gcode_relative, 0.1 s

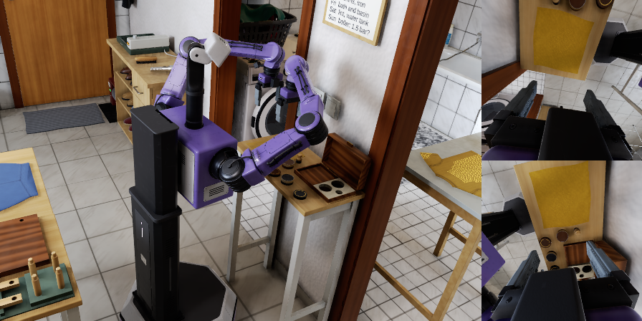R 458 -70 214, 0 0 -100, 99 -12 0, 94. L 480 93 213, 0 0 -100, -99 12 0, 94. Base. Camera -731 -1234 1011, 54 66 -53, 80 -60 8

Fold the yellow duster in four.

T2 G91 G1 X-0.3 Y0.5 Z0.3
M100 (base) 0.0 0.0 -1.1
